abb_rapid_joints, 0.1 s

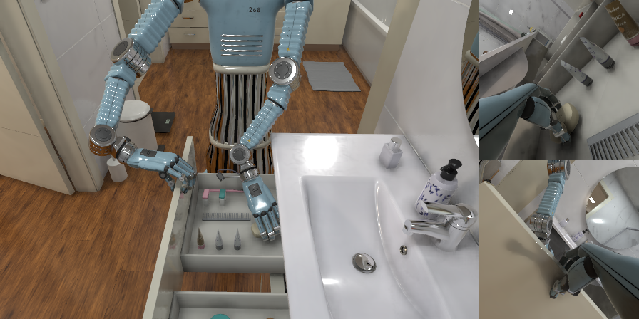R joints 47 39 -42 36 128 -73 -120, 561 -177 760, 21 20 -96, 0 98 20, 21, tips 16 70 128, 25 107 127, 6 108 127, -11 110 123, -27 113 106. L joints 53 3 -94 32 9 -57 102, 574 81 593, -8 25 -97, -96 -29 0, 49, tips 17 -59 128, 25 -125 128, 7 -124 128, -12 -118 123, -28 -122 106. Torso joints 395. Camera 1203 6 1404, -77 -1 -64, -1 100 1
T_ROB_R: MoveAbsJ [46.7,38.8,-42.0,36.2,127.7,-72.8,-120.0], vmax, fine, tool0;
T_ROB_R: g_MoveTo 20.6;
T_ROB_R: Set_thumb [16.4,70.3,127.6];
T_ROB_R: Set_index [25.3,106.8,127.4];
T_ROB_R: Set_middle [6.3,108.0,127.4];
T_ROB_R: Set_ring [-11.3,109.8,122.6];
T_ROB_R: Set_little [-27.0,112.9,106.2];
T_ROB_L: MoveAbsJ [52.7,2.6,-93.9,31.7,9.1,-57.3,101.5], vmax, fine, tool0;
T_ROB_L: g_MoveTo 48.7;
T_ROB_L: Set_thumb [16.8,-59.4,128.5];
T_ROB_L: Set_index [24.6,-124.6,127.7];
T_ROB_L: Set_middle [6.6,-124.5,127.7];
T_ROB_L: Set_ring [-11.8,-118.3,122.6];
T_ROB_L: Set_little [-27.7,-121.8,106.2];
Set_torso [394.6];

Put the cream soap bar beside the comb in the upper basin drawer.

T_ROB_R: MoveAbsJ [46.6,38.8,-41.7,36.1,128.0,-72.8,-120.0], vmax, fine, tool0;
T_ROB_R: g_MoveTo 5.2;
T_ROB_R: Set_thumb [19.0,86.4,122.5];
T_ROB_R: Set_index [24.0,97.0,125.3];
T_ROB_R: Set_middle [6.0,100.6,125.5];
T_ROB_R: Set_ring [-11.3,105.7,121.9];
T_ROB_R: Set_little [-26.7,110.9,106.3];
T_ROB_L: MoveAbsJ [52.7,1.8,-93.7,30.3,9.3,-56.9,101.4], vmax, fine, tool0;
T_ROB_L: g_MoveTo 35.0;
T_ROB_L: Set_thumb [16.8,-63.4,128.5];
T_ROB_L: Set_index [24.6,-119.6,127.7];
T_ROB_L: Set_middle [6.6,-122.5,127.7];
T_ROB_L: Set_ring [-11.7,-117.3,122.6];
T_ROB_L: Set_little [-27.6,-122.5,106.2];
